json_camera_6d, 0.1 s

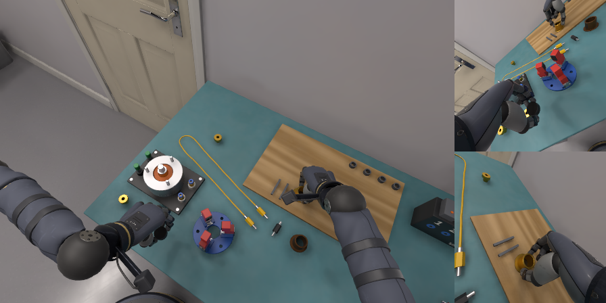R 213 112 716, -2 52 86, 4 -86 52, 18, tips 15 23 125, 15 69 126, 7 44 74, -10 40 66, -22 39 60. L -164 195 614, -2 51 86, -53 72 -45, 23, tips 15 -27 124, 24 -67 126, 6 -65 125, -10 -43 56, -22 -42 51. Camera 703, 2 -52 -86
{"right": {"position": [0.213, 0.112, 0.716], "rotation": [-0.999, -0.042, -0.001, 0.036, -0.856, 0.516], "gripper": 0.018, "thumb": [0.015, 0.023, 0.125], "index": [0.015, 0.069, 0.126], "middle": [0.007, 0.044, 0.074], "ring": [-0.010, 0.040, 0.066], "little": [-0.022, 0.039, 0.060]}, "left": {"position": [-0.164, 0.195, 0.614], "rotation": [0.850, 0.462, -0.255, -0.527, 0.723, -0.448], "gripper": 0.023, "thumb": [0.015, -0.027, 0.124], "index": [0.024, -0.067, 0.126], "middle": [0.006, -0.065, 0.125], "ring": [-0.010, -0.043, 0.056], "little": [-0.022, -0.042, 0.051]}}

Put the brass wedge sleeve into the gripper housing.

{"right": {"position": [0.213, 0.112, 0.717], "rotation": [-0.999, -0.042, -0.001, 0.036, -0.856, 0.516], "gripper": 0.002, "thumb": [0.016, 0.039, 0.120], "index": [0.017, 0.054, 0.121], "middle": [0.007, 0.044, 0.071], "ring": [-0.010, 0.040, 0.063], "little": [-0.021, 0.039, 0.057]}, "left": {"position": [-0.164, 0.195, 0.615], "rotation": [0.850, 0.461, -0.255, -0.527, 0.722, -0.448], "gripper": 0.008, "thumb": [0.017, -0.041, 0.121], "index": [0.022, -0.057, 0.123], "middle": [0.006, -0.062, 0.124], "ring": [-0.011, -0.044, 0.056], "little": [-0.021, -0.042, 0.051]}}
